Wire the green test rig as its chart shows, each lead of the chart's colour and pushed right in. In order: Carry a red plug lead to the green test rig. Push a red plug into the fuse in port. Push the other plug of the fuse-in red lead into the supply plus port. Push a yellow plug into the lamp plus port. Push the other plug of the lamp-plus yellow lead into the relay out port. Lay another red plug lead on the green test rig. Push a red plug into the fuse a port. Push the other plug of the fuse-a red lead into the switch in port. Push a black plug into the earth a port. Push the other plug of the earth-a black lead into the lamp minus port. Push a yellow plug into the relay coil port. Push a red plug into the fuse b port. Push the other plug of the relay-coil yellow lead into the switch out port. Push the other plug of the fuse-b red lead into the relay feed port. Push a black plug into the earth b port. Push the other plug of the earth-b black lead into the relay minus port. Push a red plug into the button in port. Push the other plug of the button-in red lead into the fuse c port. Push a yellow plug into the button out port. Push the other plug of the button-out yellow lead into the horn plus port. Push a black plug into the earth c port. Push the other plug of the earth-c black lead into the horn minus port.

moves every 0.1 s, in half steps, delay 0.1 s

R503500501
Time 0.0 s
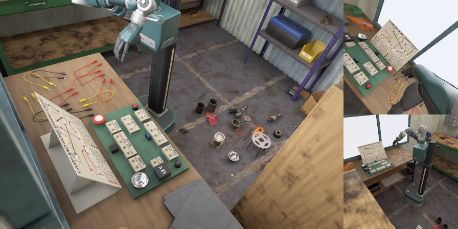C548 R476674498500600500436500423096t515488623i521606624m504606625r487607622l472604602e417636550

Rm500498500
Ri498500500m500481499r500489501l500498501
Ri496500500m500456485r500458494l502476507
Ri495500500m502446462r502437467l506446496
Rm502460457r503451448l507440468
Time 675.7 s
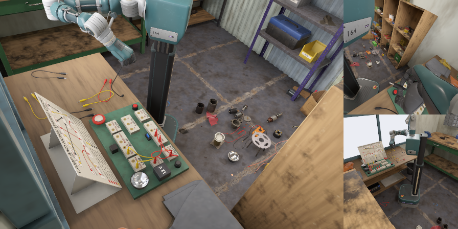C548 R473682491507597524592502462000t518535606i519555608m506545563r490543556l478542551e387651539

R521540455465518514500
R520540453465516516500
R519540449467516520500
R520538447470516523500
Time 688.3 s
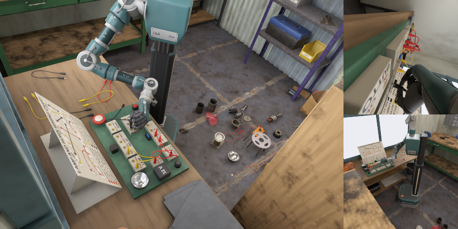C548 R482734441426542447556494417001t518534607i519555608m506545563r490543556l478542551e426697507

hold
R503498501501500504500t501506497i501495498
R504498501502500506500t501505497i501496498
R504500499504500507500
R504500499504500507500
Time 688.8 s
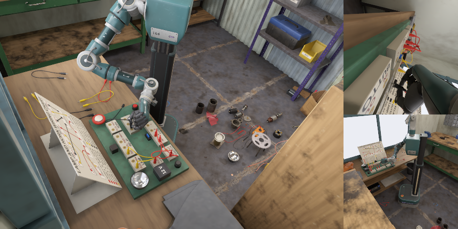C548 R482734441425541448556496417001t518534607i519555608m506545563r490543556l478542551e427697506

R504500499505500509500
R504500501503500509500
R504502499504500507500
R504502499504500507500
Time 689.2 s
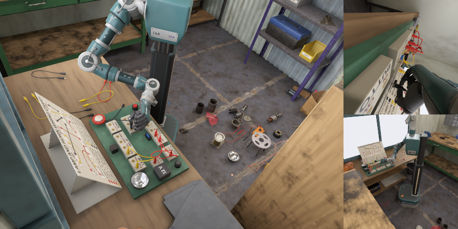C548 R483734441423539449556502417001t518534607i519555608m506545563r490543556l478542551e428697505

hold
Rt501506497
Rt501507496i501495497
Rt501508496i501494497
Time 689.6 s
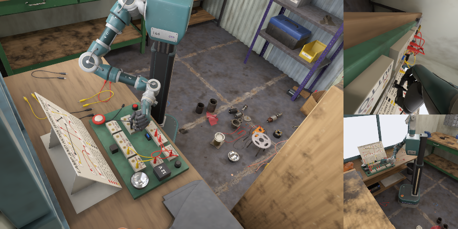C548 R483734440422537450556505417001t518534607i519555608m506545563r490543556l478542551e429697504

Rt501509495i501493496
Rt501510495i501492496
Rt501509495i501493496
Rt501506497i501496498
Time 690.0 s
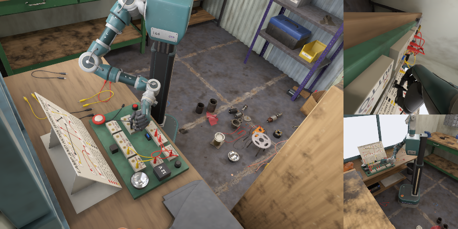C548 R483734440422538450556505417001t518534607i519555608m506545563r490543556l478542551e429697504

Rt501505497
hold
R501502504t501506497
Rt501507496i501495497
Rt501508496i501494497
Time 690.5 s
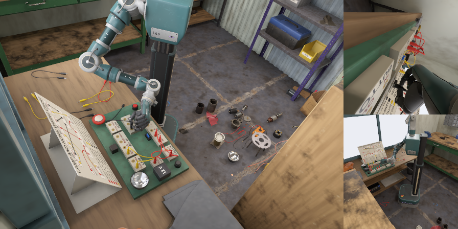C548 R483734440422537450556505417001t518534606i519555608m506545563r490543556l478542551e429697504

Rt501509495i501493496
Rt501510495i501492496
Rt502511494i502491495
hold
hold
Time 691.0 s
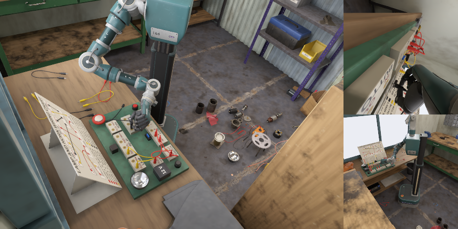C548 R483734440422537450556505417000t518535606i520555608m506545563r490543556l478542551e429697504

R503504501
hold
hold
hold
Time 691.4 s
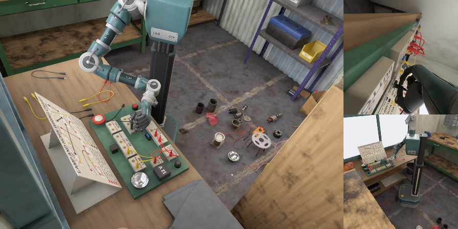C548 R483734440422537450556504417000t518535606i521555608m506545563r490543556l478542551e429697504

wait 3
R501504502
R501506502
R501506502
hold
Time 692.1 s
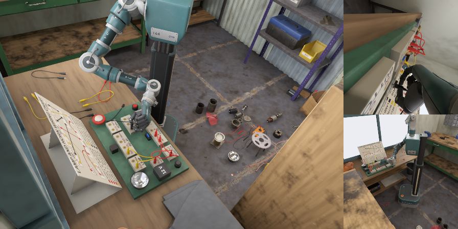C548 R483735440422537450556504417000t518535606i521555608m506545563r490543556l478542551e429697504

hold
hold
hold
hold
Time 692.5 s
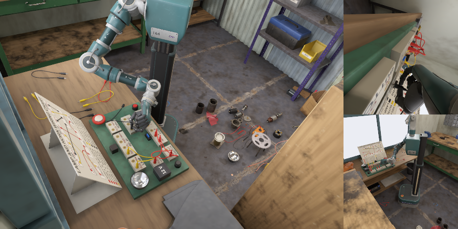C548 R483735440422537450556504417000t518535606i521555608m506545563r490543556l478542551e429697504

hold
R501506502
hold
R500506500t503511494
hold
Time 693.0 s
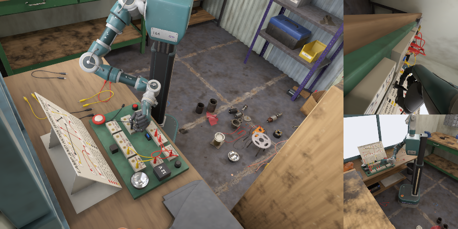C548 R483735440422537450556504417000t517535606i521555608m506545563r490543556l478542551e429698504

hold
hold
hold
R501500502t502506497i499495498
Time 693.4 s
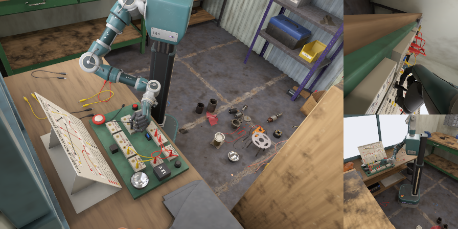C548 R483735440422538450556505417000t518535607i521555607m506545563r490543556l478542551e429698504

R500496500t499500500i500500501
R500496500t500499500i500501500
Rt500498500i501502500
Rt500497500i501503500
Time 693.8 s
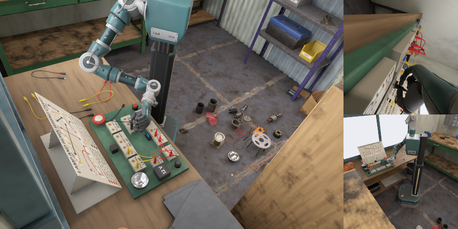C548 R483735440422538450556505417001t518534607i521555607m506545563r490543556l478542551e429698504

Rt500497500i501504500
Rt500495500i499507500m500499504r500498503l501498502
Rt499498500m500499506r500499503l500499503
Rt499500500i497504501m500500506r500498506l501498505
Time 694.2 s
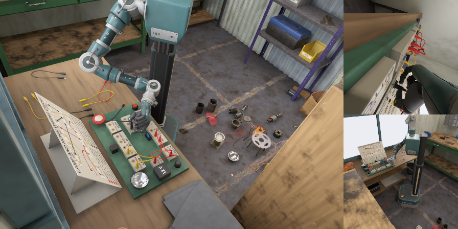C548 R483735440422537450556505417010t518528607i521563607m506544566r490542558l478541553e429697504

R501498502501500496500t500502500m500500506r500500504l500499504
R499496503503498490500i498500500m500500505r500500502
R497496503504498486500m500499504r500500502l500500502
R499496503504498486500i499500500m500500502r500500502
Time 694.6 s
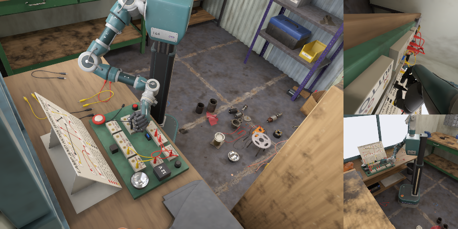C548 R483735440424541450556504418009t518530607i518564608m506544572r490541562l478540557e428697505

R496498501504498486500m500500501r500500502l500500502
R499496503504496488500r500500502
R499496503502498493500l501500501
Rr500499501
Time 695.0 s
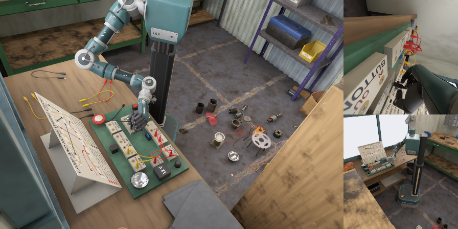C548 R482734440429550450558500419008t518530607i518564608m506543574r490541565l478540559e424696507

R503500501r500499501
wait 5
R503500501
hold
hold
R501500502
Rt500505500i501495500
hold
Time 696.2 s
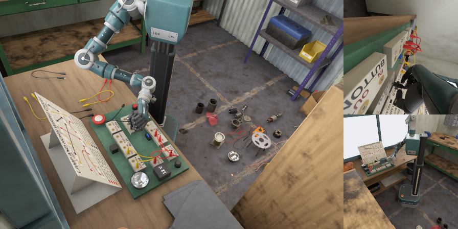C548 R482735440429550450558500419008t518531607i518564608m506543574r490540566l479540559e424696507

R503500501i501495500
Ri500495500
Rt500498499i500498499
Rt501504497i501494496m500500498r500500498l500500499
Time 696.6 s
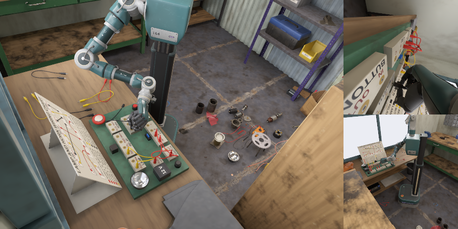C548 R482735440429550450558500419001t518534607i518558609m506544574r490540566l479540559e424696507

Rt501509494i502491493m500500497r500500497l500500497
Rt501511494i502490494m500500497r500500497
Rt501511495i502489495m500500497r500500497l501500498
Rm500500497r500500497l501501498
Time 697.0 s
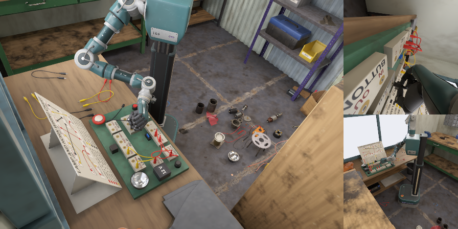C548 R482735440429550450558500419000t518536605i520557607m506544570r490540563l479540556e424696507

Rm500500497l500500498
Ri500488493m500500497r500500497l500500498
hold
Rm500500497r500501497l500501498
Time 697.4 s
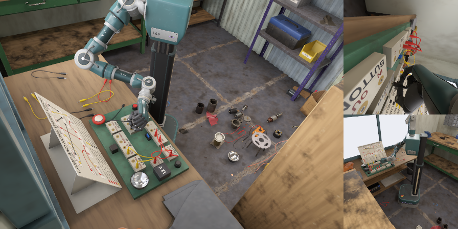C548 R482734440429550450558500419000t519536605i522557608m506544567r490540560l479540554e424696507

hold
hold
R501504502t501512493i499486491m500501498r500501499l500501498
R501506502r500501499e497494497
Rr500501499
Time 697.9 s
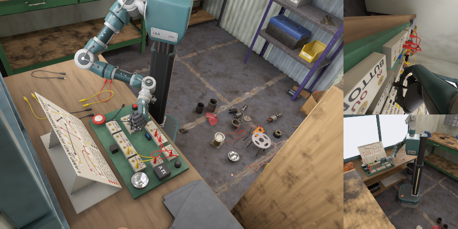C548 R482734440429550449558500419000t519536605i522557608m506544564r490541557l478541552e424696507

R501504502i501486491r500501499
Rr499501499
hold
hold
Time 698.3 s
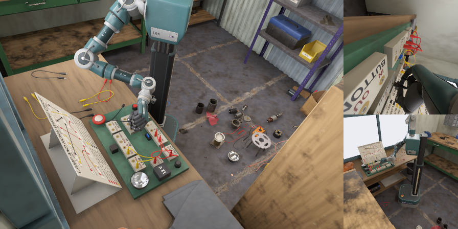C548 R482735440429550450558500419000t518536605i520557607m506545563r490542556l478542551e424695507

R501504502
R503506501
hold
R501506504
hold
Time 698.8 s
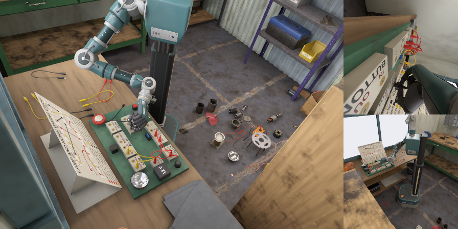C548 R482735440429550449558500419000t517536605i519557607m506545563r489542556l478542551e424695507

hold
hold
R501506502
R503508501
hold
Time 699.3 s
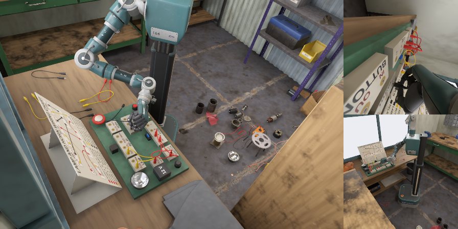C548 R482735440429550449558500419000t517536605i519557607m506545563r489542556l478542551e424695507

hold
hold
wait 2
R501508502
R501510502
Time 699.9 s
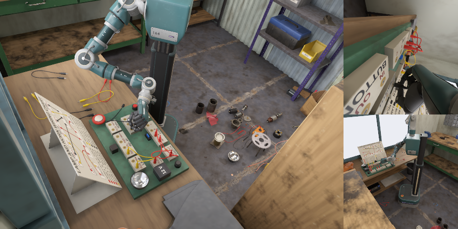C548 R482735440429550449558500419000t517536605i519556607m506545563r489542556l478542551e424695507

Rt504513494r500501500
hold
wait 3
R501512504
R501514504
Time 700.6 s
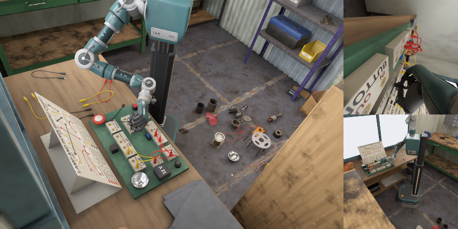C548 R482736440430550449558499419000t517536605i519556607m506545563r490543556l478542551e424695507

hold
hold
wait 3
R501514504
R499516504
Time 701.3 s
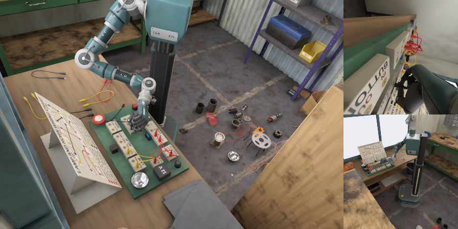C548 R482736440430550449558499419000t517536605i519556607m506545563r490543556l478542551e424696507

hold
R501514502
R501510502
hold
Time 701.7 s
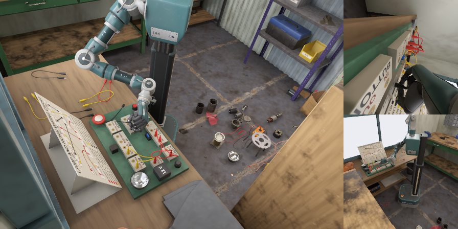C548 R482737440430550450558499419000t517536605i519556607m506545563r490543556l478542551e424696507

hold
R501510502
R501512502t506513494
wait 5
R501514504
R501516504
hold
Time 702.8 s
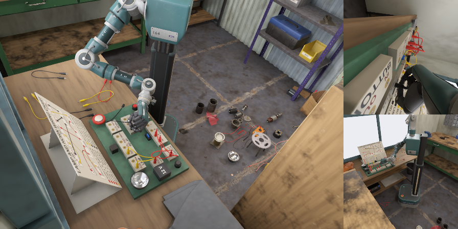C548 R482737440430550449558499419000t518536605i519556607m506545563r490543556l478542551e424696507

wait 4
R501512504
R501510504
R501508502
R501504502
R501502502
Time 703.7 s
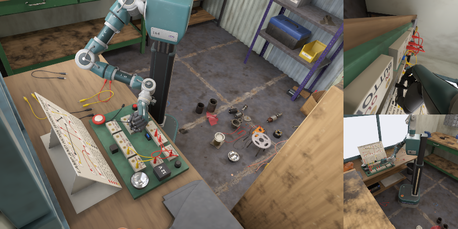C548 R482737440430550449558499419000t518536605i519556607m506545563r490543556l478542551e424696507

R501500502
R503498501
R503496501
hold
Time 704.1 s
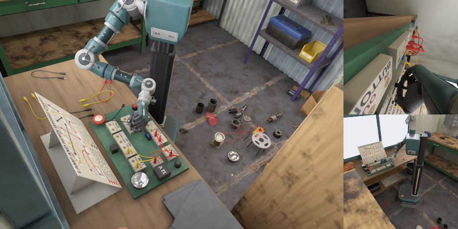C548 R482737440429550450558500419000t519535605i519556607m506545563r490543556l478542551e424696507

hold
hold
hold
hold
R503496501
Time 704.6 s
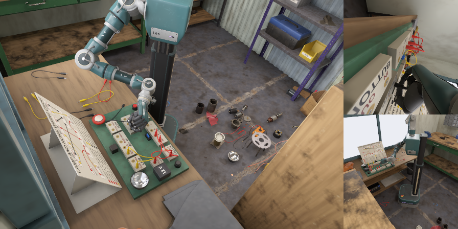C548 R482737440429550450558500419000t520535606i520556607m506545563r490543556l478542551e424696507

R503494501
hold
hold
hold
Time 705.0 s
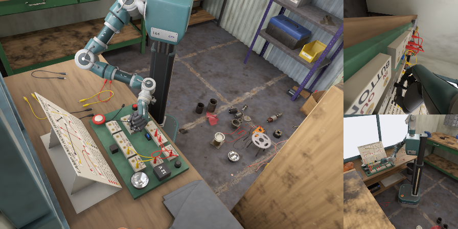C548 R482736440429550450558500419000t521535606i520556607m506545563r490543556l478542551e424696507

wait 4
R504494501
hold
Rt500514493
hold
hold
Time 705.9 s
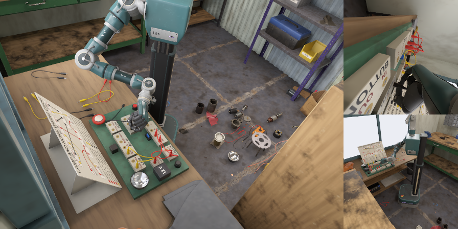C548 R482736440429550450558500419000t522535606i520556607m506545563r490543556l478542551e424696507

R503494501
hold
R503492501
hold
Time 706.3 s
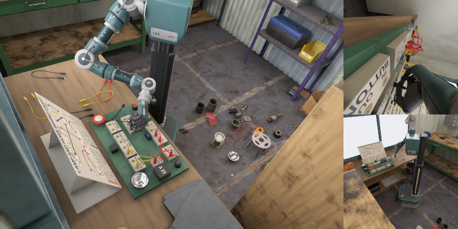C548 R482736440429550450558500419000t521535606i520556607m506545563r490543556l478542551e424696507

hold
hold
hold
R503498501t500507496i501493496
R503498503t500500501i500499500
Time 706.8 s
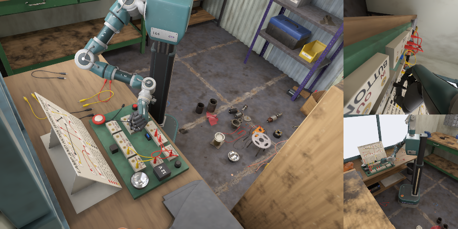C548 R482736440429549450558500419000t521535606i520556607m506545563r490543556l478542551e424696507

Rt500499500i500501500
Rt500499500i500502500
Rt500498499i500502499
Rt500497501i500502500
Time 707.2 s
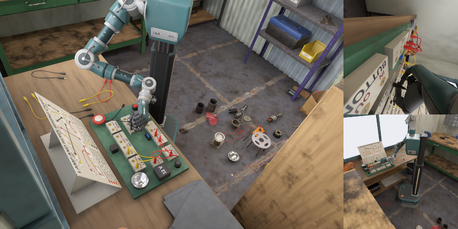C548 R482735440429550449558500419003t522533607i520558608m506545563r490543556l478542551e424696507

Rt498495501i499505500m500499504r500498503l500499503
Rt497498499m500498507r500499503
R501504502t497500499i499504500m500498507r500498506l501498506
Rm500500506r500500504l500499504
